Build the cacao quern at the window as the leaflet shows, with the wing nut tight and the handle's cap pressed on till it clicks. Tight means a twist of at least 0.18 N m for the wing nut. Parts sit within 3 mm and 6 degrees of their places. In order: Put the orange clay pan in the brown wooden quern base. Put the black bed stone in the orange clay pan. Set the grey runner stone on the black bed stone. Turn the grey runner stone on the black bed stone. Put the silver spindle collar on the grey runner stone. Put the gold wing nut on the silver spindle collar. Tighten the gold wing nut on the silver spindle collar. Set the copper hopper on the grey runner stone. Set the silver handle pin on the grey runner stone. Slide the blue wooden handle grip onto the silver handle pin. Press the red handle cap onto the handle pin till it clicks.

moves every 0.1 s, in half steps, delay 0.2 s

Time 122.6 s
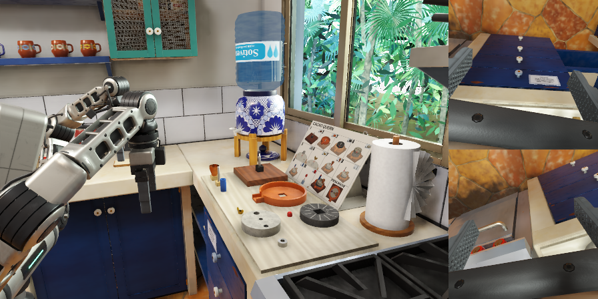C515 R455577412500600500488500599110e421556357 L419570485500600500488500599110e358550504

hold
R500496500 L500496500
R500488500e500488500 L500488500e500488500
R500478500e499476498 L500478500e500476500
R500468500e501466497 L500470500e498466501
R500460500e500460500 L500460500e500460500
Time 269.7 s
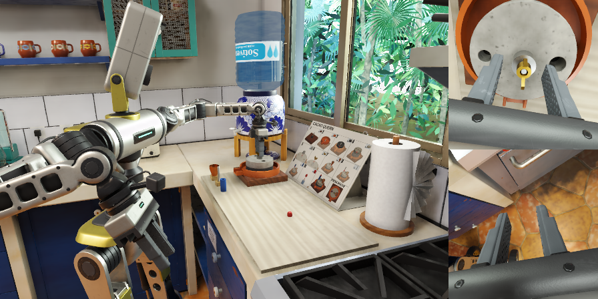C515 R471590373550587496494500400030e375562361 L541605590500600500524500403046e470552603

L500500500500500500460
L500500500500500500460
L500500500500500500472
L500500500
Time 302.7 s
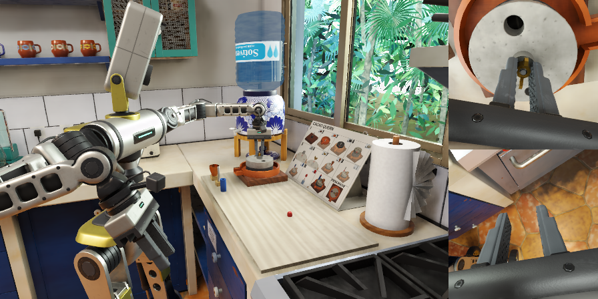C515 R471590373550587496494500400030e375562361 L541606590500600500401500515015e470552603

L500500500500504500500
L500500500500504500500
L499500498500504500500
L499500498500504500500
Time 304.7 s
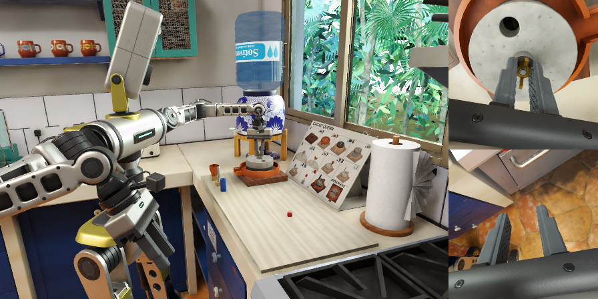C515 R471590373550587496494500400030e375562361 L541606590500600500404500526015e470552603

hold
L500500500500504500500
L500500500500504500500
L500500500500506500500
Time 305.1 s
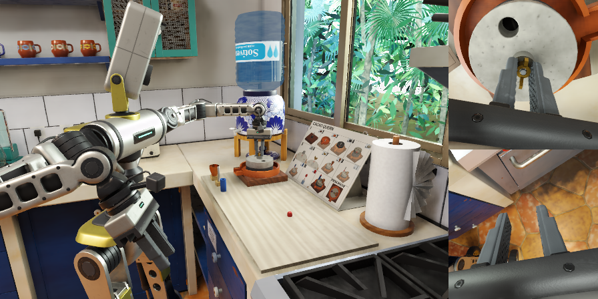C515 R471590373550587496494500400030e375562361 L541606590500600500404500529015e470552603

hold
L500500500500504500500
L500500500500504500500
L500500500500508500500
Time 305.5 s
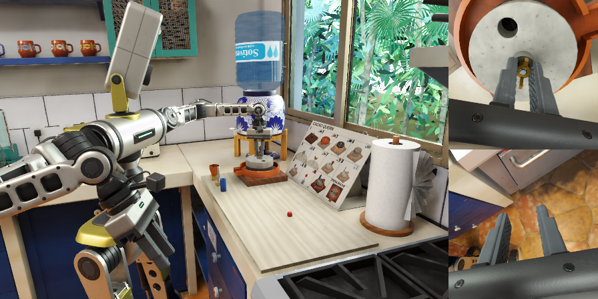C515 R471590373550587496494500400030e375562361 L541606590500600500405500531015e470552603

L500500500500510500500
L500500500500510500500
L500500500500510500500
L500500500500508500500
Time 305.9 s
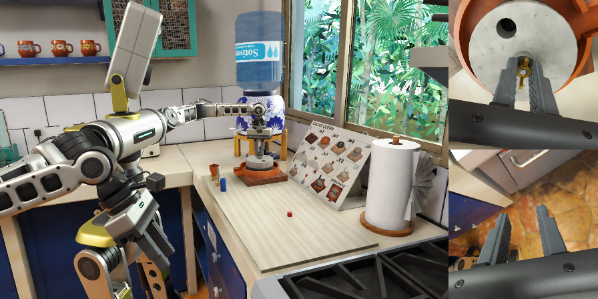C515 R471590373550587496494500400030e375562361 L541606590500600500406500535015e470552603

L500500500500506500500
L500500500500506500500
hold
L500500500500504500500
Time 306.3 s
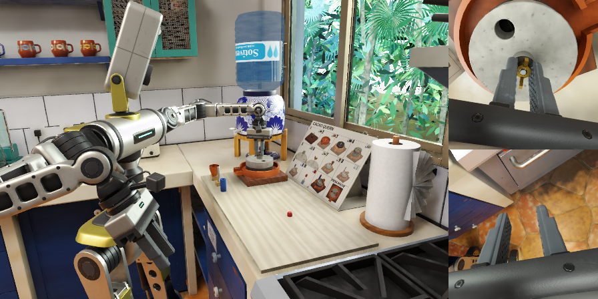C515 R471590373550587496494500400030e375562361 L541606590500600500408500539015e470552603

L500500500500506500500
L500500500500508500500
L500500500500500500500
hold
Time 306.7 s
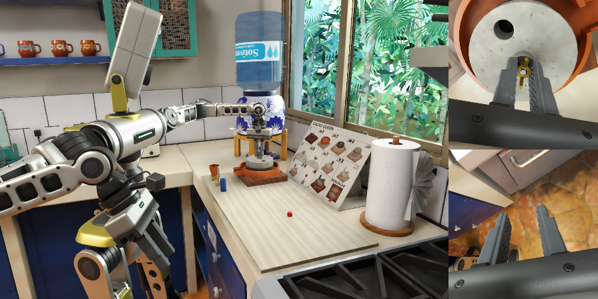C515 R471590373550587496494500400030e375562361 L541606590500600500409500542015e470552603

hold
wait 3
L500500500500502500500
L500500500500506500500
L500500500500510500500
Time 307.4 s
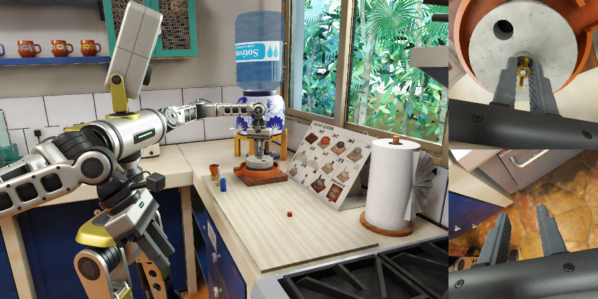C515 R471590373550587496494500400030e375562361 L541606590500600500410500543015e470552603

L500500500500512500500
L500500500500512500500
L500500500500512500500
L500500500500510500500
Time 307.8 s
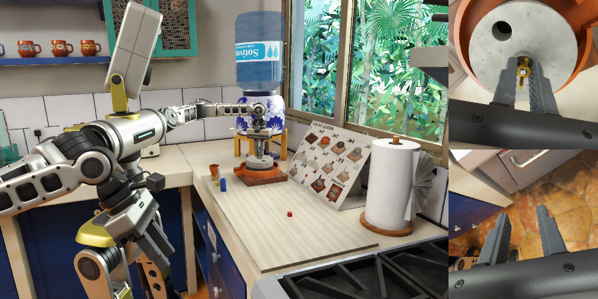C515 R471590373550587496494500400030e375562361 L541606590500600500412500548015e470552603

L500500500500510500500
hold
hold
hold
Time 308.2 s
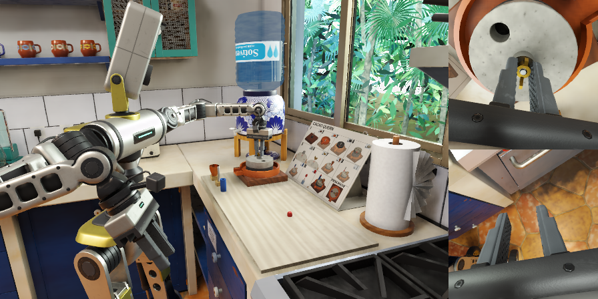C515 R471590373550587496494500400030e375562361 L541606590500600500415500553015e470552603

hold
hold
L500500500500502500531
hold
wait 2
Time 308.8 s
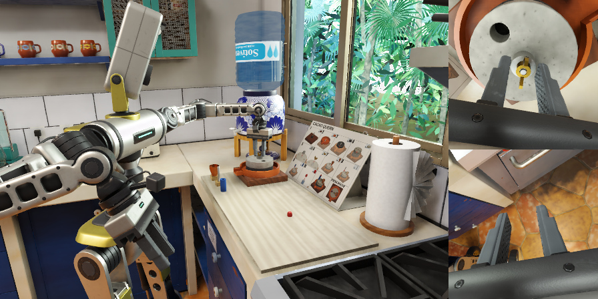C515 R471590373550587496494500400030e375562361 L541606590500600500416500553044e470552603

L500496500
L500488500
L500476500
L500464500
L500458500
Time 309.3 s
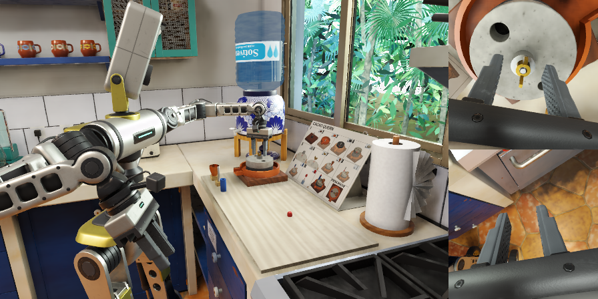C515 R471590373550587496494500400030e375562361 L541605590500600500416500554046e470552603

L500454500
L498464501
L498484501
hold
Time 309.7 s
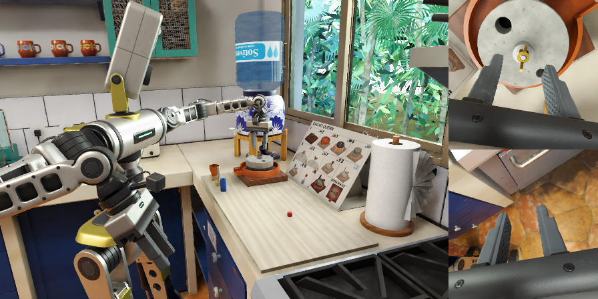C515 R471590373550587496494500400030e375562361 L541596590500600500416500554046e471553602

hold
L492500502500496500520
L480498501500490500500
L469496500500484500500
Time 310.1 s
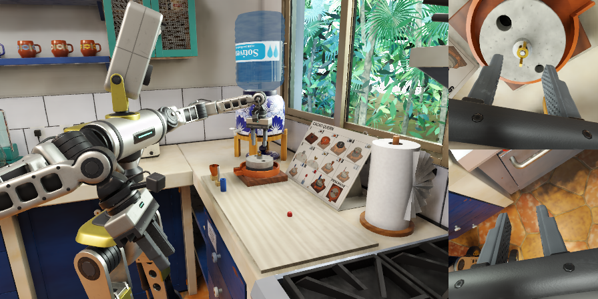C515 R471590373550587496494500400030e375562361 L541594590500600500416500554046e471553602

L460494500500478500500
L453494499500476500500
L450496498500474500500
L450498498498474501500
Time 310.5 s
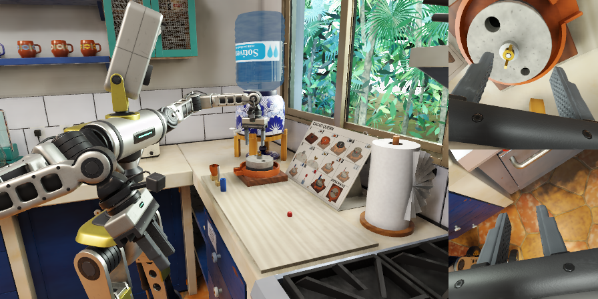C515 R471590373550587496494500400030e375562361 L535593590500600501410500544066e464540604

L448502499498474501500
L446506500500474500500
L444508499500476500500
L441510498498476501500
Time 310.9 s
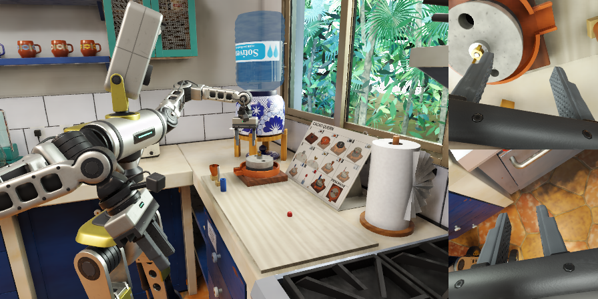C515 R471590373550587496494500400030e375562361 L523593590500600500403500525066e453528603

L441512498500476500500
L440514501500478500500
L438516501500478500500
L438514501500476500500
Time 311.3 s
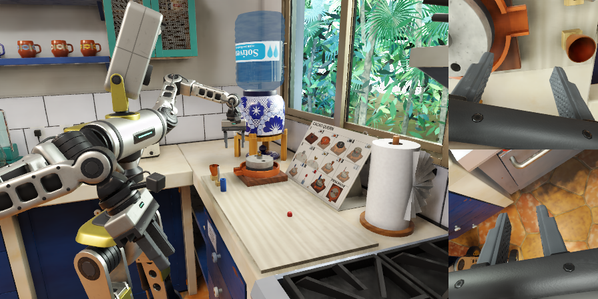C515 R471590373550587496494500400030e375562361 L511595589500600500400500506066e442520601

L438514501498476501500
L445520501498478501500
L451530500501480502500
L462538501501482502500
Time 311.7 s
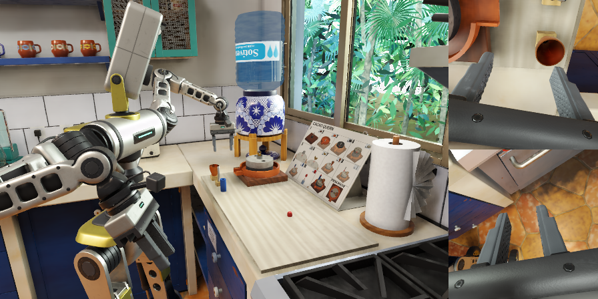C515 R471590373550587496494500400030e375562361 L497599589501600500401500488066e431515597

L473542500500486500500
L481538498500490500500
L487528497500494500500
L496514500
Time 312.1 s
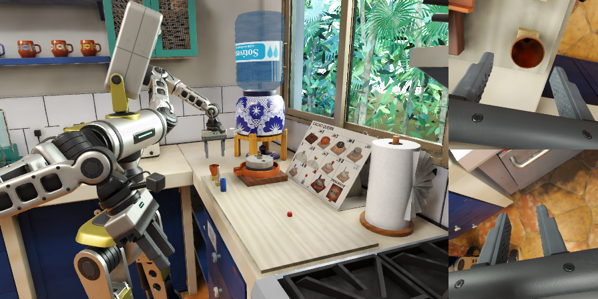C515 R471590373550587496494500400030e375562361 L488607589500600500403500474066e427513596

L500504500
hold
hold
L500504500
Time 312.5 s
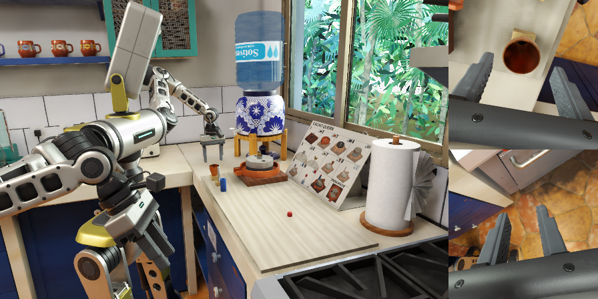C515 R471590373550587496494500400030e375562361 L487611589500600500404500472066e428513596

L500508500
L503512501
L503516501
L503518501
L504518500
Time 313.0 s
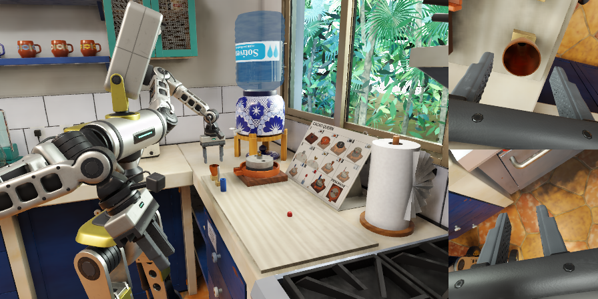C515 R471590373550587496494500400030e375562361 L487612589500600500404500472066e430514597

L503518501
L500518500
L500518500
L500516500
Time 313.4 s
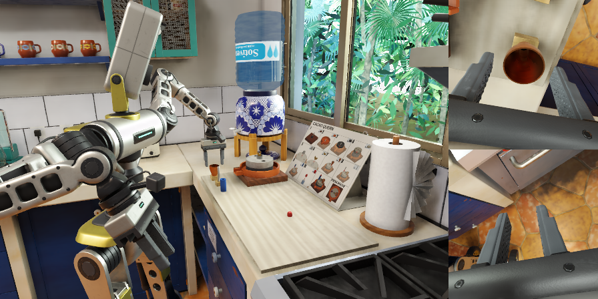C515 R471590373550587496494500400030e375562361 L487616589500600500404500472066e432515598

L500512500
L501508502
L501504502
L500502500
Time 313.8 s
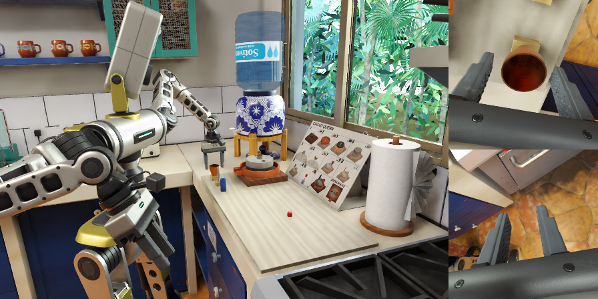C515 R471590373550587496494500400030e375562361 L487620589500600500404500472066e435516599

hold
hold
L499500498500498500494
L497500499
hold
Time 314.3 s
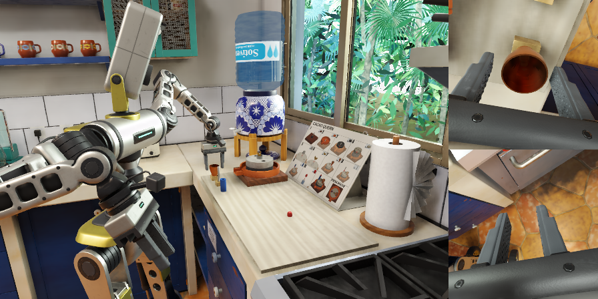C515 R471590373550587496494500400030e375562361 L487620589500600500404500472066e435517599

hold
hold
hold
L500500500500500500494
